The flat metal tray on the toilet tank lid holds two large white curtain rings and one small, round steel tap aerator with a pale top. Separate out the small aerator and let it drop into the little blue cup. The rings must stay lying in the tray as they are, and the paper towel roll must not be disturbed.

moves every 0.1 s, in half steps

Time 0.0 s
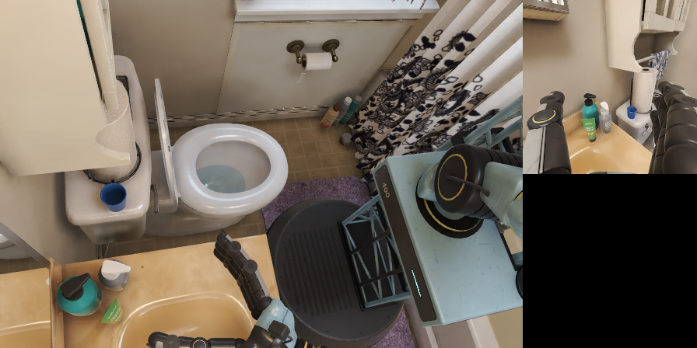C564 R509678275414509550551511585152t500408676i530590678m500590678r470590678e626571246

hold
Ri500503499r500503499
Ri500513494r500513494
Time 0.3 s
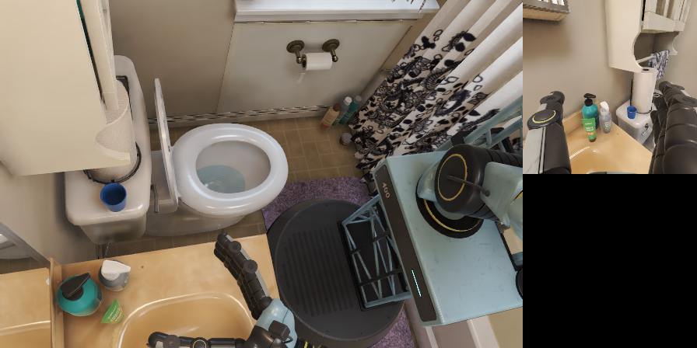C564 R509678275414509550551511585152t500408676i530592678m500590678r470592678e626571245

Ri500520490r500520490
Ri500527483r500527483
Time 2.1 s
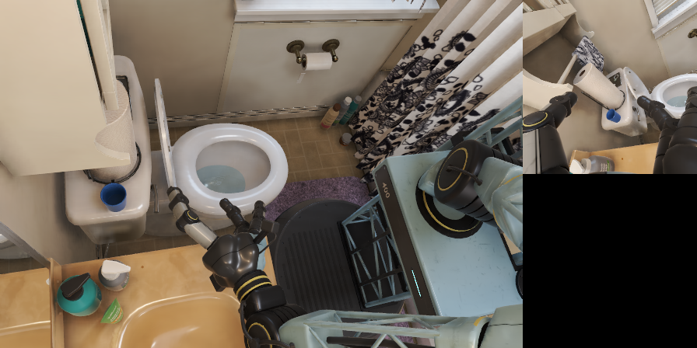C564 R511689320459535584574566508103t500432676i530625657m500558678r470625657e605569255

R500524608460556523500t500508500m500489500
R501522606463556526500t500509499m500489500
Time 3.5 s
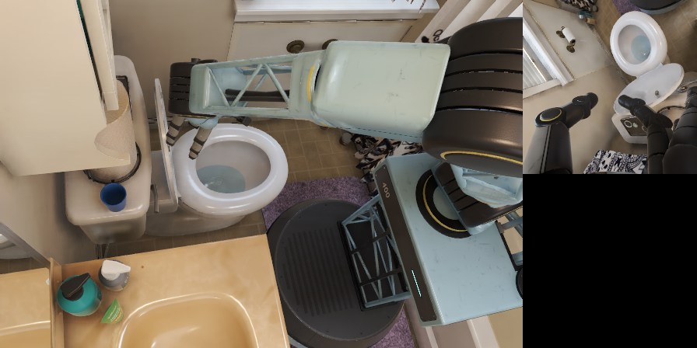C564 R511706388515587548452549427032t500467676i530624657m500523677r470624657e567565303

R483520576478556531500t500504500m500502500
R480520573479558532500t500506499i500499501m500496499r500498501
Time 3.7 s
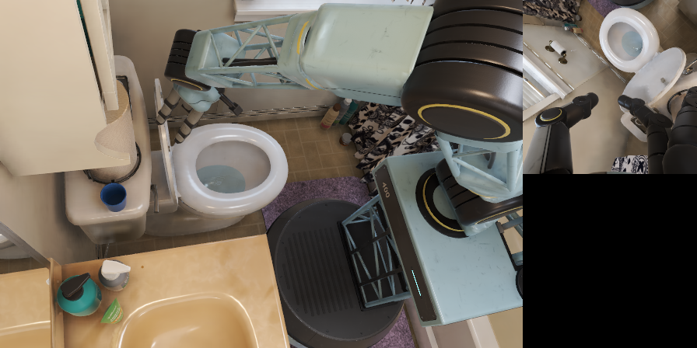C564 R509708395514591538433537436033t500469676i530624658m500525678r470625657e564565313

R473522569478560531500t500501500i500500499m500502500r500499500
R468524565478560531500t500501501i500501499m500503501r500502498
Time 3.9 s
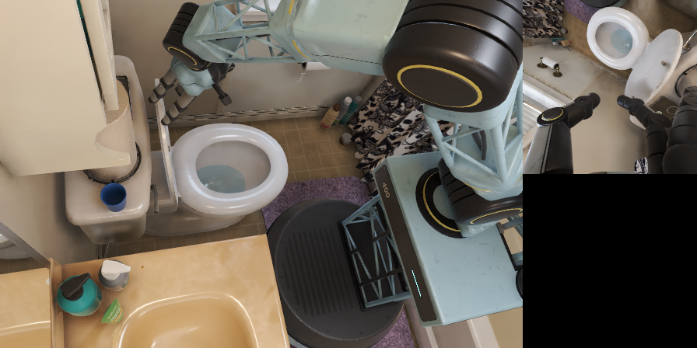C564 R506711402511595529417525450030t500471675i530622659m500523677r470620661e561566322

R464522564476560532500t500500501i500503497m500504501r500503497
R461524559476560532500r500503497e484516593
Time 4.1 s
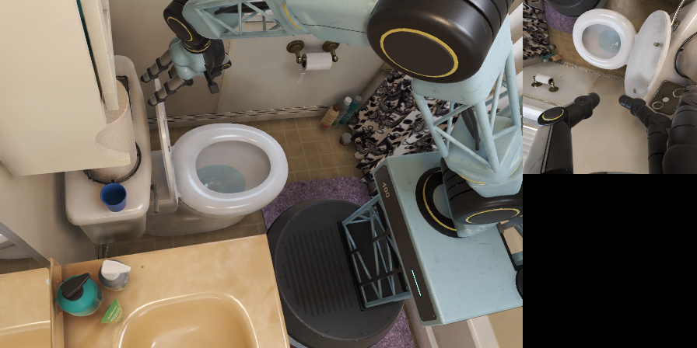C564 R502713408506598520406512467032t500471676i530622659m500526678r470620661e559568331

R456526555475562531500t500501500r500503497e485520591
R452528551473560530500r500503497e485524591
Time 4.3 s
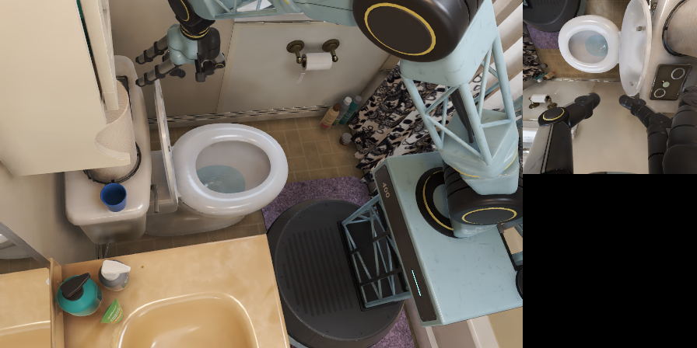C564 R497716414499599511401501488032t500471676i530622659m500526678r470619662e557570340

R447528547470560530500r500503497e488526591
R446530543470560530500e489530590
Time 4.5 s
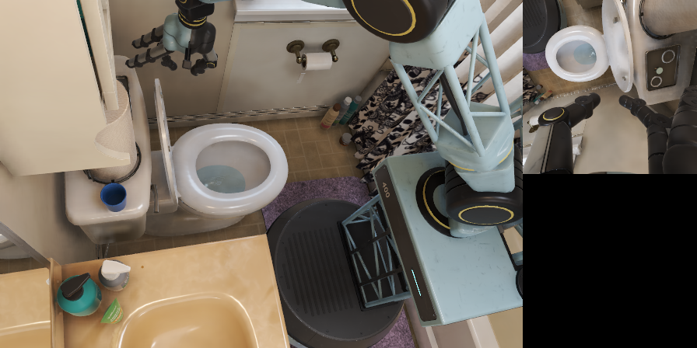C564 R492718418491600502401491509032t500471676i530622659m500526678r470618663e555573349

R441534539469560529500r500503497e491534588
R438536536469560526500r500503497e491538588
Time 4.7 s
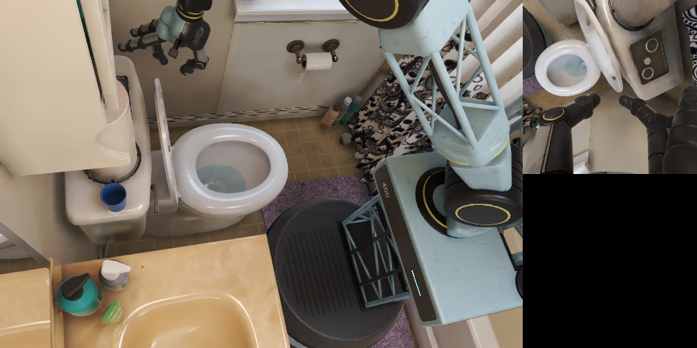C564 R486722422482598495406484531032t500471676i530622659m500526678r470617664e554577357

R437538532465560525500e489542587
R435540528463560523500r500505496e492546584
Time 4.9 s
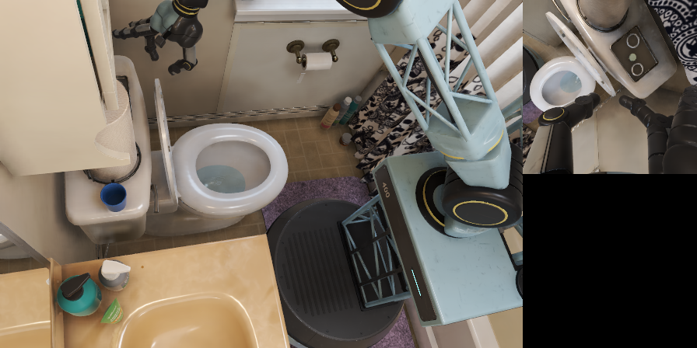C564 R481725425475596490414483547032t500471676i530622659m500526678r470615665e552581365

R435544525462558522500r500506495e490552583
R436546520463556520500e491556578
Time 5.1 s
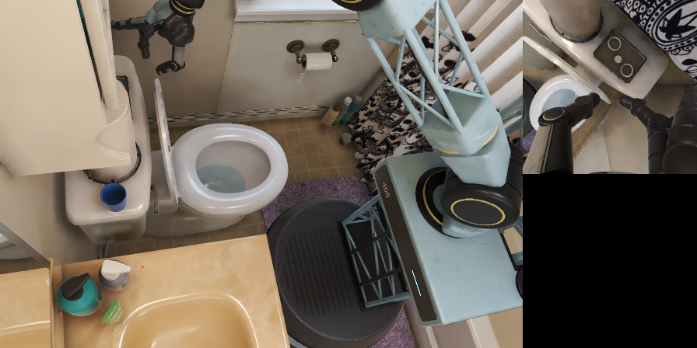C564 R472730428463591483430485570032t500471676i530622659m500526678r470618663e551587373

R443544516464550519500r500505496e492552568
R451538510468540514500r500505496e496548558
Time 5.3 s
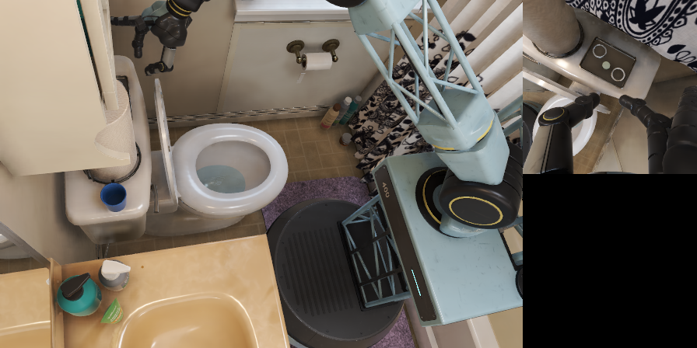C564 R467734430455587479444491582032t500471676i530622659m500526678r470620661e550592380

R461530505474530511500r500505496e497538545
R472524502481522510500r500503497
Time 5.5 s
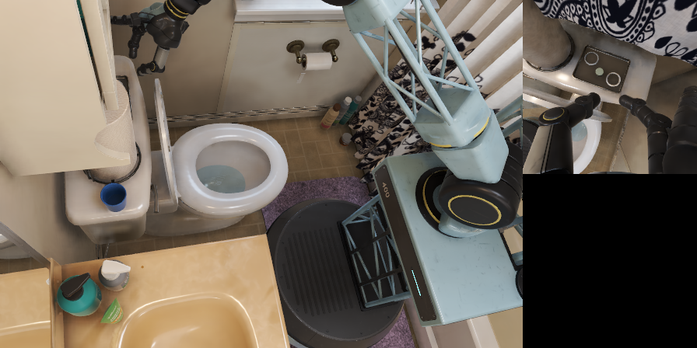C564 R463737431450584476453497588032t500471676i530622659m500526678r470623659e549596384

R482518500486516506500
R489510498492510503500
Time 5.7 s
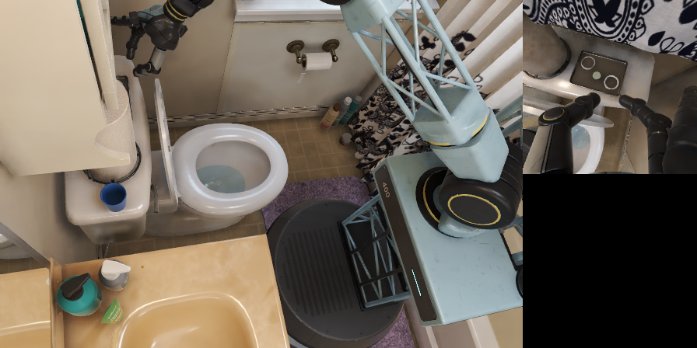C564 R461738432448582475457500590032t500471676i530622659m500526678r470624658e549599387

hold
hold
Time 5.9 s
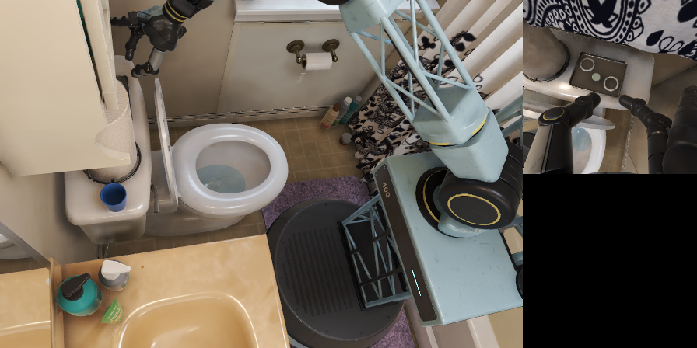C564 R460738431447581475458500591032t500471676i530622659m500526678r470624657e549599387

hold
hold
R493512493
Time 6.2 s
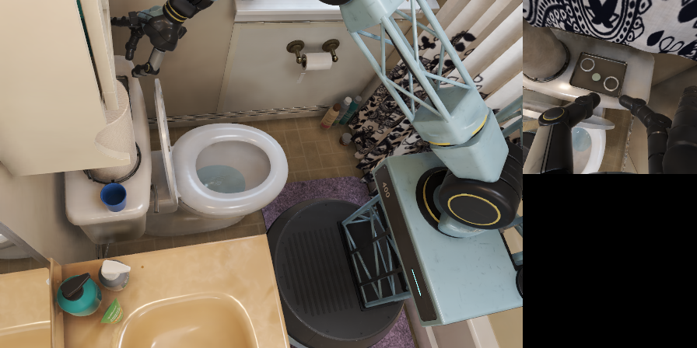C564 R461738431447581475458500591032t500471676i530622659m500526678r470624657e549599387

R485526484500498500500
R474542472500492500500
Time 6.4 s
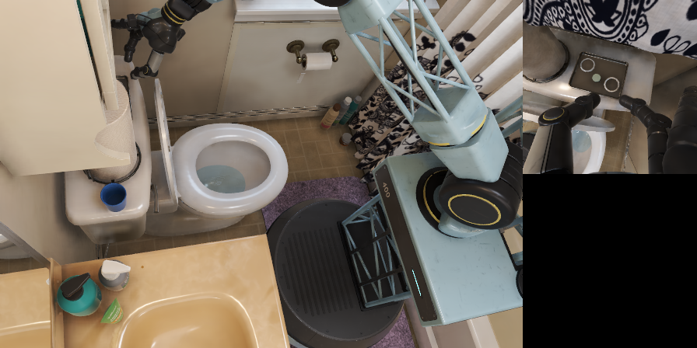C564 R459741430447581475457500590032t500471676i530622659m500526678r470624657e548601388

R467546465503484500500
R467542462501476499500
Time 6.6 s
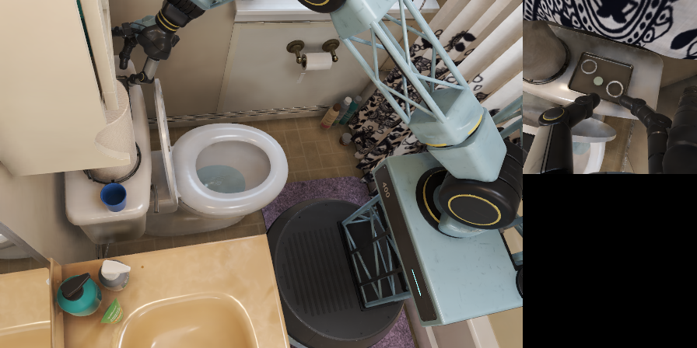C564 R456745426449581473453500588032t500471676i530622659m500526678r470624657e545605388

R473534465501472499500
R480524474500474500500
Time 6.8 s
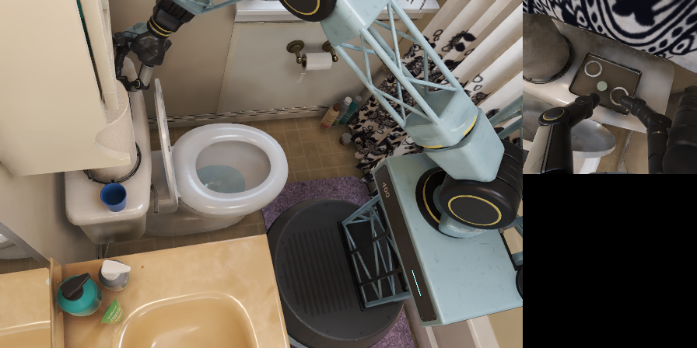C564 R453749423452582468445500583032t500471676i530622659m500526678r470624657e542610387

R486516480500476500500
R489508488500482500500
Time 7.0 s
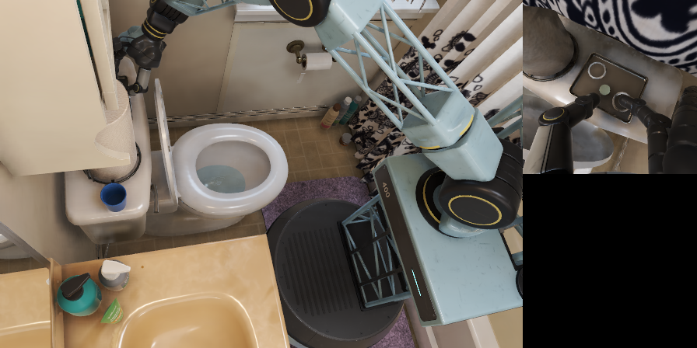C564 R451751421455582464438500578032t500471676i530622659m500526678r470624657e541613388

R495506490500488500500
hold
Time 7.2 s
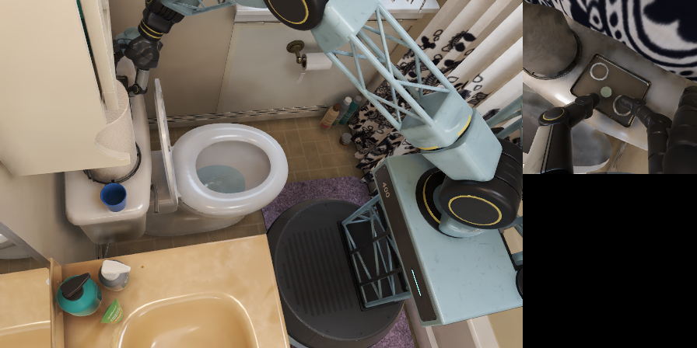C564 R451752420457582462434500575032t500471676i530622659m500526678r470624657e540615388

R500500497500498500500
R500500500
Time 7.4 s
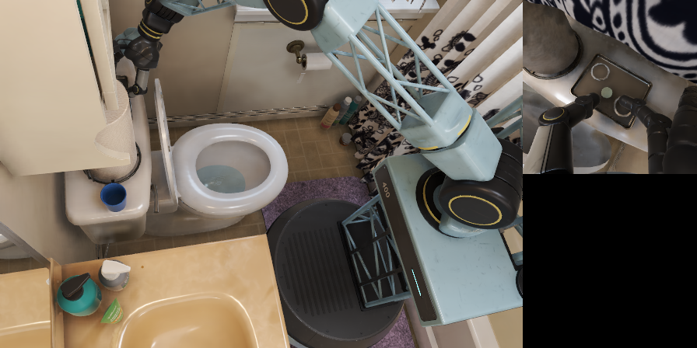C564 R451752420457582462434500575032t500471676i530622659m500526678r470624657e540615388

hold
hold
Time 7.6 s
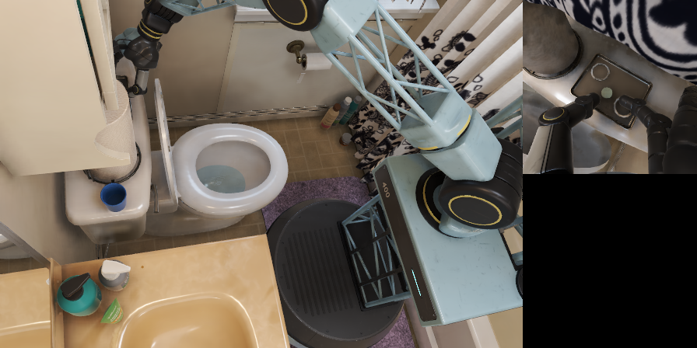C564 R451752419458582462433500575032t500471676i530622659m500526678r470624657e540616388

R496504496500492500500
R491508492500486500500
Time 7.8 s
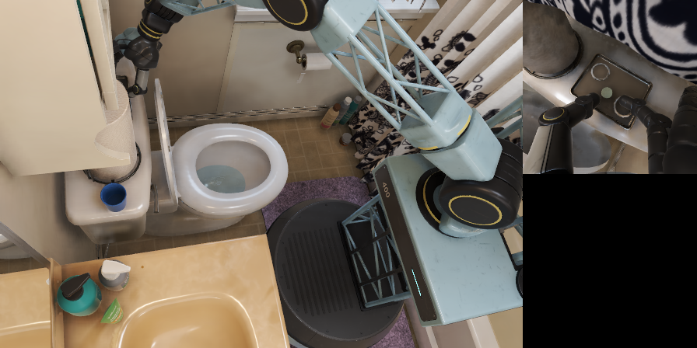C564 R451752419458582462433500574032t500471676i530622659m500526678r470624657e540616388

R488512489499480501500
R491512489497476503500
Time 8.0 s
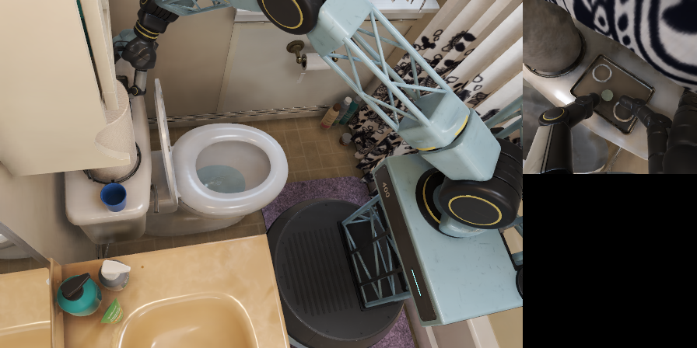C564 R449753418461582458427500569032t500471676i530622659m500526678r470624657e539619388

R492514490497476503500
R494518492499480501500e488540505
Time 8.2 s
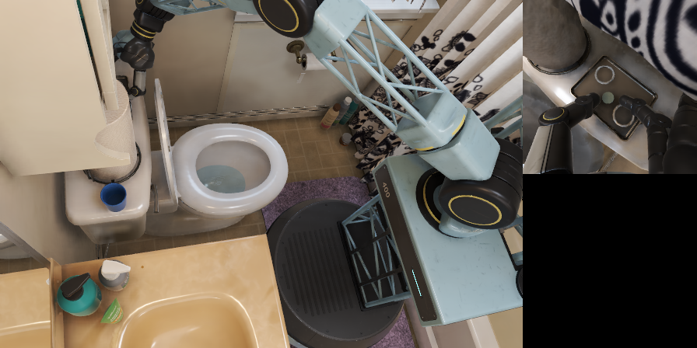C564 R449755417464581454422500562032t500471676i530622659m500526678r470624657e538623390

R494516495499488501500e490530499
R498512496
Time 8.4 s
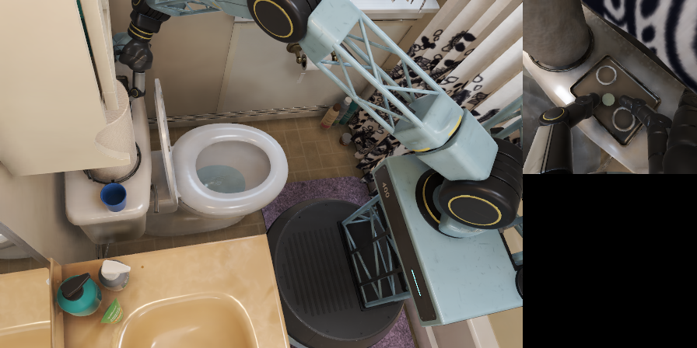C564 R448756416466581452419500558032t500471676i530622659m500526678r470624657e537626390

hold
R500502500500500500500
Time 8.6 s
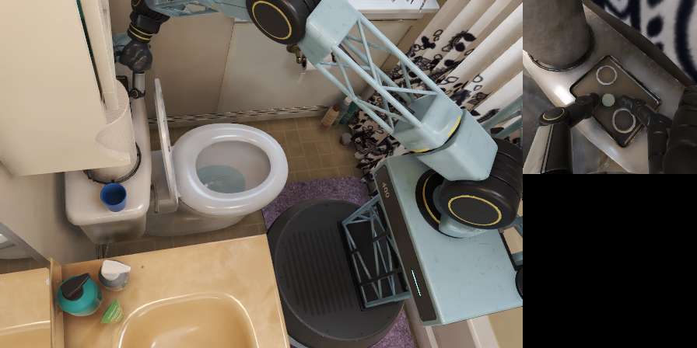C564 R448757416466581452418500558032t500471676i530622659m500526678r470624657e537627390

hold
R500502500
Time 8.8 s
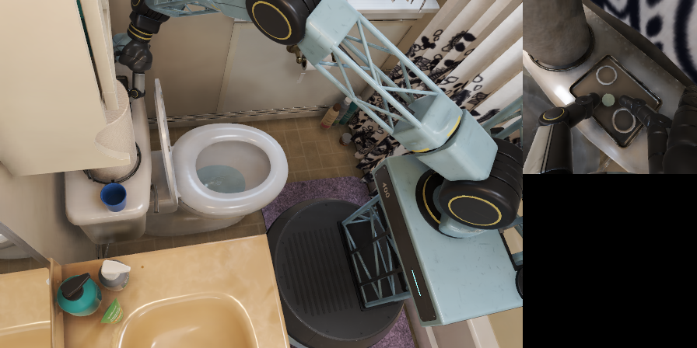C564 R448757416466581452418500557032t500471676i530622659m500526678r470624657e537627390

hold
Rt500504500i500503498m500497500
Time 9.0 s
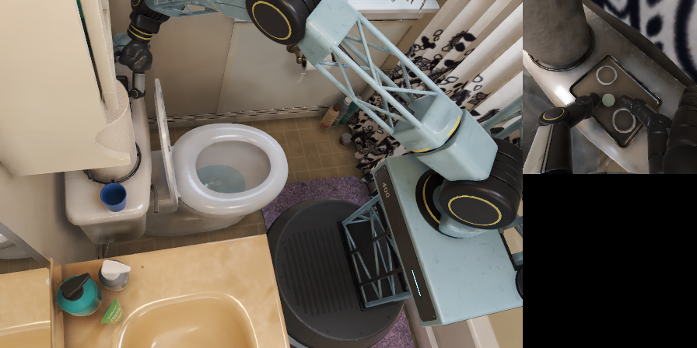C564 R448757416466581452418500557031t500471676i530622659m500526678r470624657e537627390

Rt500505500m500495500
Rt500505500
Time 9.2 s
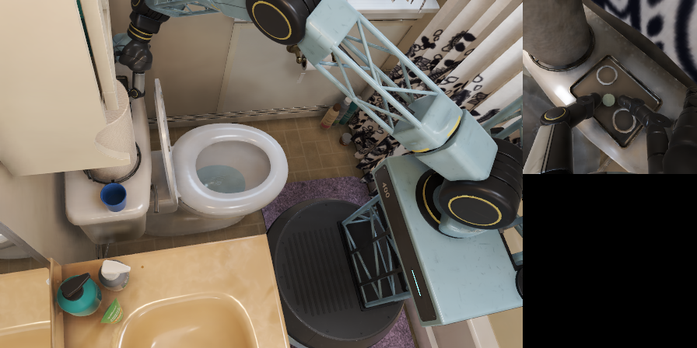C564 R448757416466581452418500557026t500474676i530624658m500523678r470624657e537627390

Rt500505500m500495500
Rt500505500m500495500
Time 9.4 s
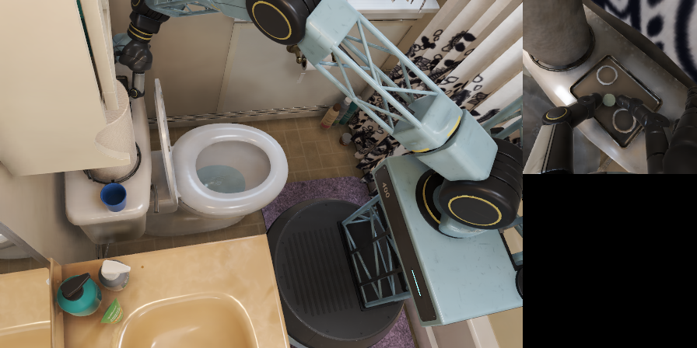C564 R448757416466581452418500557021t500476676i530624657m500521678r470624657e537627390

Rt500506500m500495500
Rt500501500m500499500
Rt500503498i500497503m500496498r500497503
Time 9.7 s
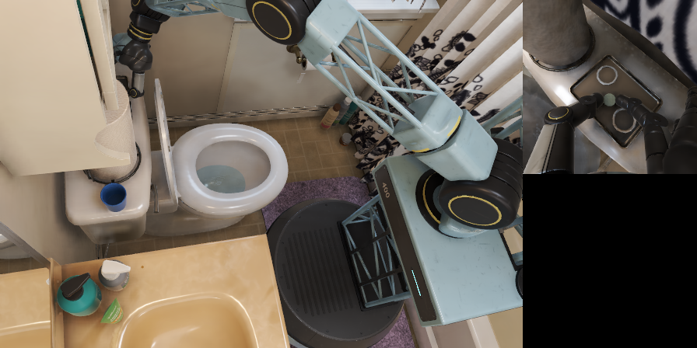C564 R448757416466581452418500557020t500477677i530625657m500520679r470624657e537627390

Ri500494505m500495498r500493506
Rt500505498i500493506m500494498r500493506
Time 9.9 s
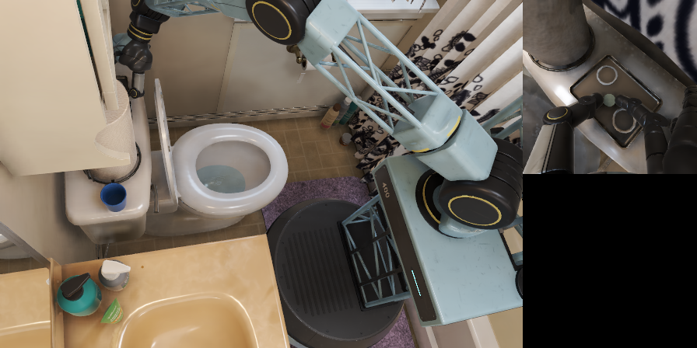C564 R448757416466581452418500557019t500477676i530621660m500519678r470620661e537627390

Rt500505499i500492506
Ri500493506r500495503
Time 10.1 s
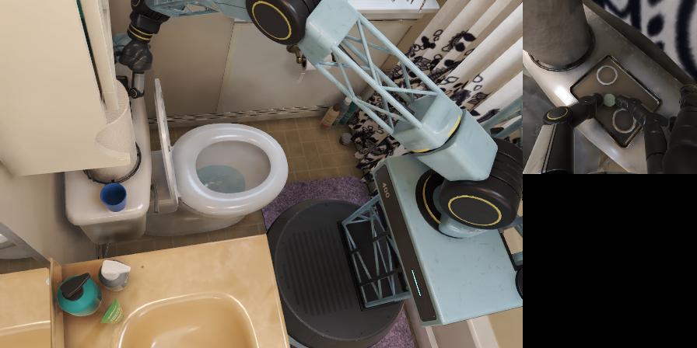C564 R448757416466581452418500557018t500477676i530616664m500519678r470618663e537627390

Ri500494504r500496503
Rr500495503
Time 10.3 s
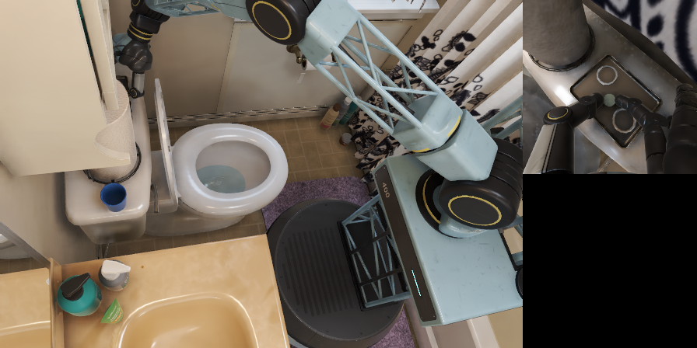C564 R448757416466581452418500557018t500477676i530612667m500519678r470615665e537627390

R500498500500502500500i500500499r500496503
R501494501i500499500
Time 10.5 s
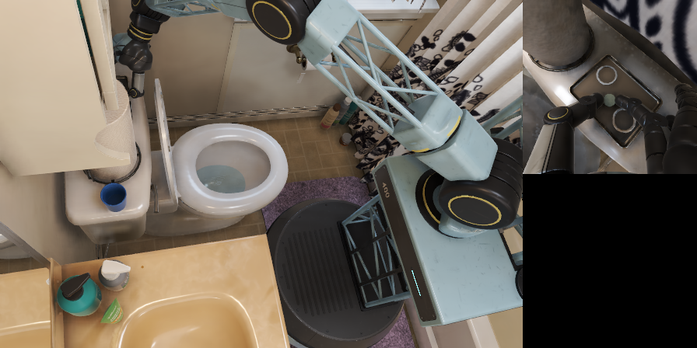C564 R448757416466581452419500558018t500478676i530612666m500519678r470612666e537627390

R502490504501506499500
R503488505501510499500
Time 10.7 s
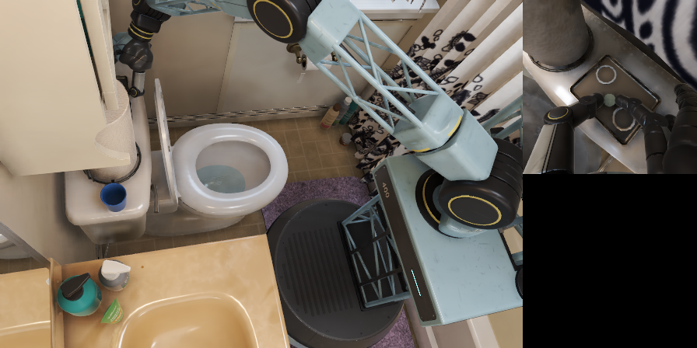C564 R448756417465581453420500560018t500478676i530611667m500519678r470611668e537626389

R505488507501516499500
R506486511501520499500
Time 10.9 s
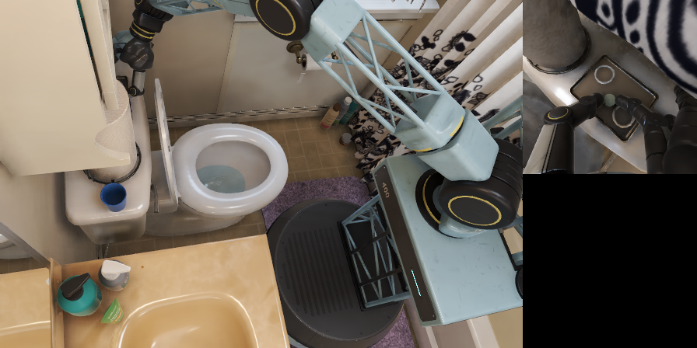C564 R449755418463581455424500565018t500478676i530611667m500519678r470611668e538623389

R511482518501528499500
R514476523503536500500
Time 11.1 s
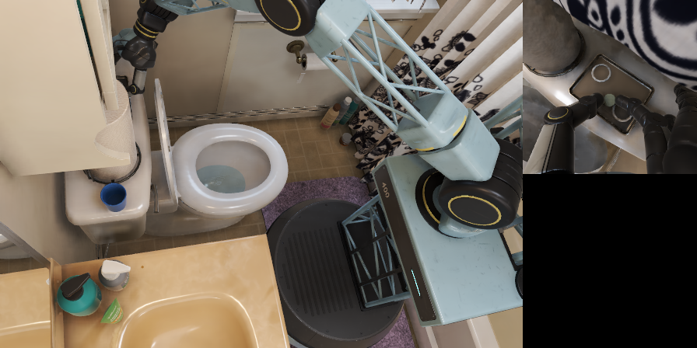C564 R450753420459582460431500572018t500478676i530611667m500519678r470611668e539620388

R520472531503540500500
R523468537501540501500
